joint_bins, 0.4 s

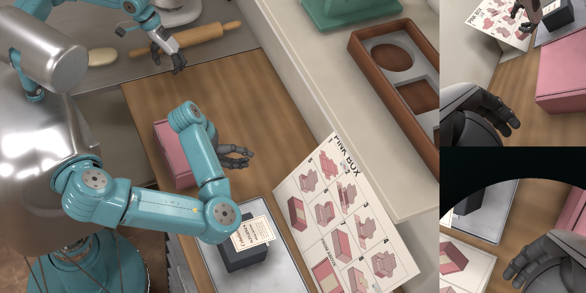R joints 69 36 -74 122 -148 115 104, 483 -241 1075, 79 -57 -21, -17 12 -98, 29, tips 15 25 124, 22 69 125, 4 69 125. L joints 79 53 -71 112 86 -62 -3, 457 151 1083, 0 0 -100, -50 87 0, 46, tips 15 -17 125, 21 -77 126, 4 -77 126. Torso joints 380. Base. Camera -78 -855 2353, 34 44 -83, 84 -54 6

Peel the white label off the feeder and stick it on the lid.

157 119 96 97 155 128 177 78 128 128 128 128 128 128 128 128 128 129 128 128 128 128 128 129 123 128 128 128 128 128 128 128 128 128 127 128 128 128
